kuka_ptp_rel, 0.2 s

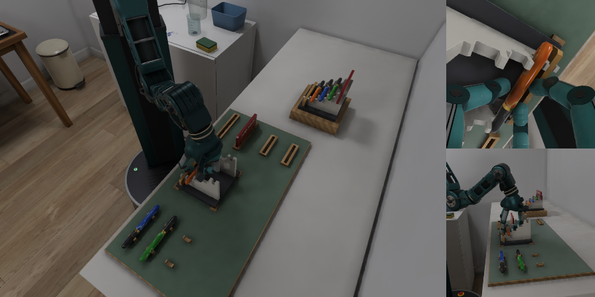R joints -11 22 102 12 -101 157, 478 82 904, -20 -15 -97, -76 -61 25, 25, tips 0 -23 152, 17 10 151, -18 10 151. Torso joints 695. Base. Camera 922 6 1526, -60 20 -77, 32 95 0

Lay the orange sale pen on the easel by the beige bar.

GRIP(33.4)
SET_middle({middle_x -0.5, middle_y -0.6, middle_z 1.3})
